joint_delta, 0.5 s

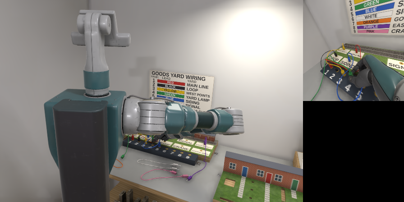R joints 68 63 -99 98 40 -8 96, 582 -164 69, 12 71 -69, 99 -16 1, 0, tips 15 37 125, 16 59 126, 7 45 63, -10 43 56, -22 42 51. Torso joints 728. Camera -616 -199 675, 95 4 -30, 5 -100 2

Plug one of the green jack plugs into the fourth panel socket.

R484495513496489495501501t501511497i502488496m500500500r500500500l501499500
